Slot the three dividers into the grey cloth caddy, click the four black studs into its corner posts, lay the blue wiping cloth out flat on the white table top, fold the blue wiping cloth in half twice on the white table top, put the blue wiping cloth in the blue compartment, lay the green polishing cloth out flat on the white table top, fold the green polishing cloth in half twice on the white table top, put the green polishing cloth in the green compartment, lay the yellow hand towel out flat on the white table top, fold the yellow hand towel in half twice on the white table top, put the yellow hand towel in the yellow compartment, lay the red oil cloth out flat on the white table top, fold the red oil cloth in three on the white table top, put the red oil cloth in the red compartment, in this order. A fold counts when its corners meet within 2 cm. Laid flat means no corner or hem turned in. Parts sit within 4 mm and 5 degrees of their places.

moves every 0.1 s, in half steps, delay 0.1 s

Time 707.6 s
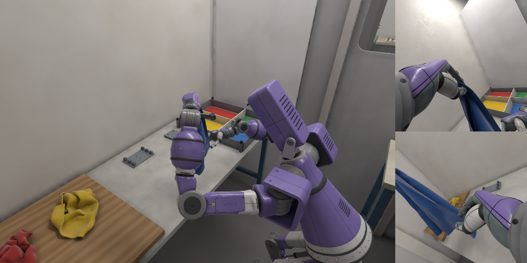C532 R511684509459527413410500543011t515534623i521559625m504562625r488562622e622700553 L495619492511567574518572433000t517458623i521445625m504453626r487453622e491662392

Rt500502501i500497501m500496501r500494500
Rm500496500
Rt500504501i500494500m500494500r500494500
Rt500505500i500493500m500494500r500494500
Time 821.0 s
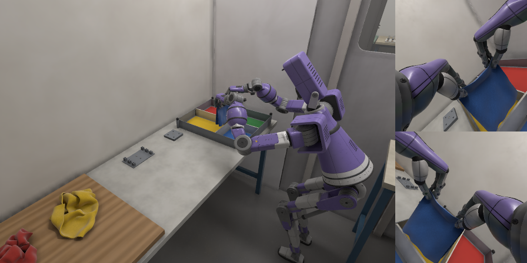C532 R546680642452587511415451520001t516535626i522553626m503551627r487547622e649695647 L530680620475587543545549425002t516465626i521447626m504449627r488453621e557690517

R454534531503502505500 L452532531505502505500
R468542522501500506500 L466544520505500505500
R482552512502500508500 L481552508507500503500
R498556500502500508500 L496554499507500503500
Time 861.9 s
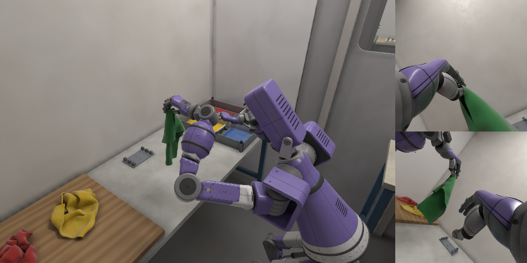C532 R516666522422563493438422495050t515514624i521579625m504579626r487579622e617709547 L466624494436562545551578464000t515458622i521445625m504444624r487449622e488655404

hold
hold
hold
hold
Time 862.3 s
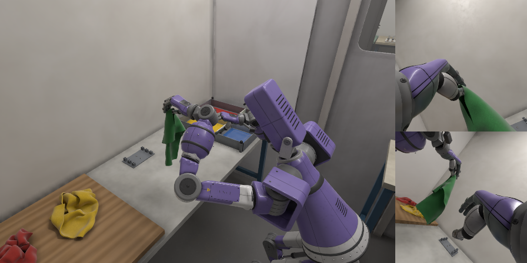C532 R516666522422562493438422495050t515514624i521579625m504579626r487579622e617709546 L466624494436562545551578464000t515458622i521445625m504444624r487449622e488655404

hold
hold
hold
hold
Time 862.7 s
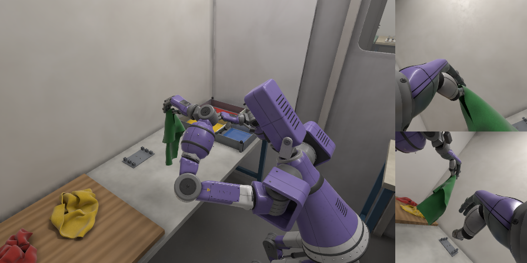C532 R516666522422562493438422495050t515514624i521579625m504579626r487579622e617709546 L466624494436562545551578464000t515458622i521445625m504444624r487449622e488655404

hold
hold
hold
hold
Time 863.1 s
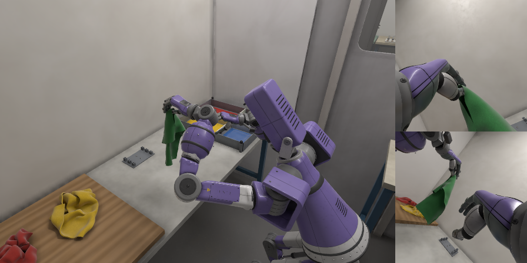C532 R516666522422562493438422495050t515514624i521579625m504579626r487579622e617709546 L466624494436562545551578464000t515458622i521445625m504444624r487449622e488655404

hold
hold
hold
hold
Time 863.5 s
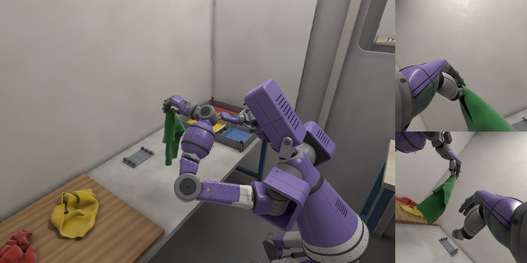C532 R516666522422562493438422495050t515514624i521579625m504579626r487579622e617709546 L466624494436562545551578464000t515458622i521445625m504444624r487449622e488655404

hold
hold
hold
hold
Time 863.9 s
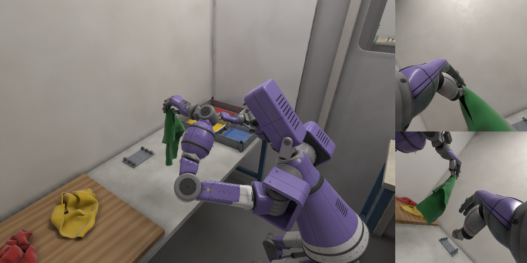C532 R516666522422562493438422495050t515514624i521579625m504579626r487579622e617709546 L466624494436562545551578464000t515458622i521445625m504444624r487449622e488655404

hold
hold
hold
hold
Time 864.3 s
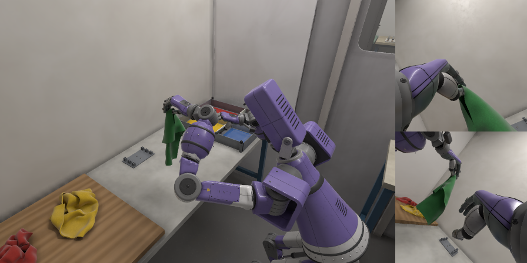C532 R516666522422562493438422495050t515514624i521579625m504579626r487579622e617709546 L466624494436562545551578464000t515458622i521445625m504444624r487449622e488655404

hold
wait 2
R494502501493500497500t500501500
R488504503487500495500i500499500m500499500r500499500
R482508504478500493500
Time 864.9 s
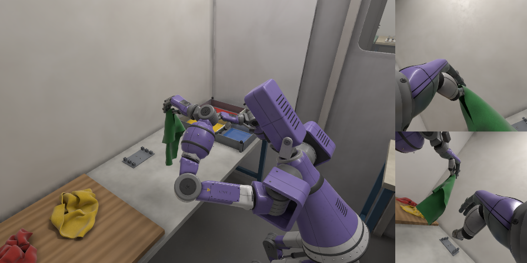C532 R516666522423563491437422497050t515514624i521579625m504579626r487579622e616709546 L466624494436562545551578464000t515458622i521445625m504444624r487449622e488655404

R479512505472500492500r500498500
R474514504469500490500t501505500i500497500m500498500r500499500
R473514506469500490500t500502500i500498500r500498500
R473516506469500490500t500504500i500497500r500499500
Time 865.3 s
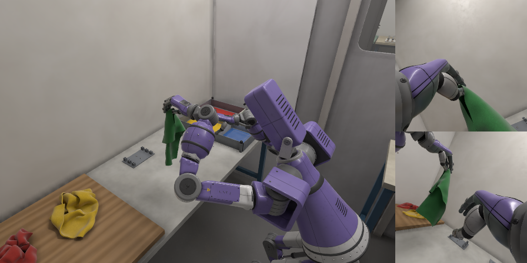C532 R511669523427565477432428513045t515517625i521577626m504577626r487578622e612711545 L466624494436562545551578464000t515458622i521445625m504444624r487449622e488655404

R474516504469500490500t500500499i500499500r500498500
R474516504469500490500t500501500m500499500
R474516504469500490500i500499500r500498500
R476516501469502490500t500504500i500497500m500498500
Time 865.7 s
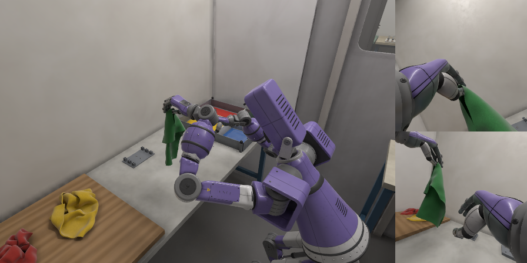C532 R505672523432563462427438529042t515518624i521575626m504576626r487576622e606713542 L466624494436562545551578464000t515458622i521445625m504444624r487449622e488655404

R475516499469502490500t500502500i500498500m500498500r500498500
R476518501469500490500t500504500i500498500r500499500
R476518501467500491500t500499500r500498500
R476516501467500491500t500499500m500499500r500499500
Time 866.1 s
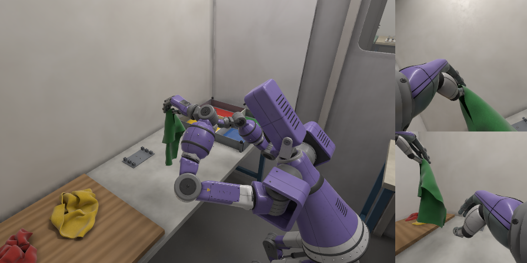C532 R500676523436557448423452542037t515522624i521573625m504574626r487574622e602715539 L466624494436562545551578464000t515458622i521445625m504444624r487449622e488655404

R475514499469500490500t500499500r500499500
R470514494471500490500t500501500m500498500
R463518492472500492500m500499500
R459522489474500492500
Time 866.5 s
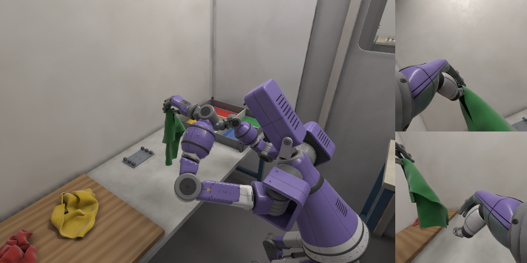C532 R494679521440548436420469551037t515521624i521572625m504573625r487573622e597716536 L466624494436562545551578464000t515458622i521445625m504444624r487449622e488655404

R456526485474502492500i500499500m500499500r500499500
R455524481476502493500
R454524477476500493500
R452522478475500491500t500501500
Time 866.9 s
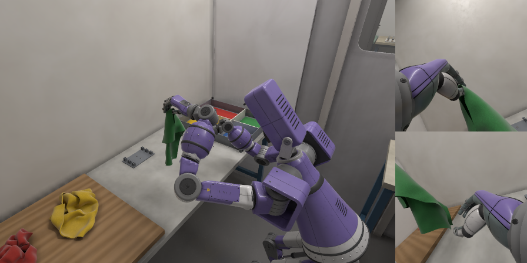C532 R484684518443538427419484556035t515521624i521572625m504572625r487572622e590718531 L466624494436562545551578464000t515458622i521445625m504444624r487449622e488655404

R454522479475502491500
R464518484480502494500
R477514491485500497500e493498495
R488508494491500498500
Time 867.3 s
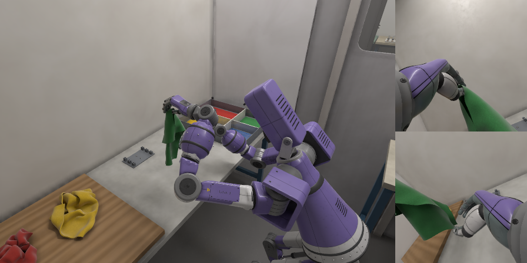C532 R475688513444528422418498558034t515522624i521572625m504571625r487572622e583719525 L466624494436562545551578464000t515458622i521445625m504444624r487449622e488655404

hold
hold
hold
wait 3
R497502495
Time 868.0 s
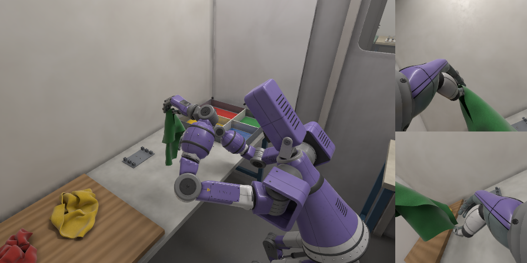C532 R475688513444526421418500558034t515522624i521572625m504571625r487572622e583718525 L466624494436562545551578464000t515458622i521445625m504444624r487449622e488655404

R491506488e501494506
R485508479e500492508
R482508475
R481508471e492496500
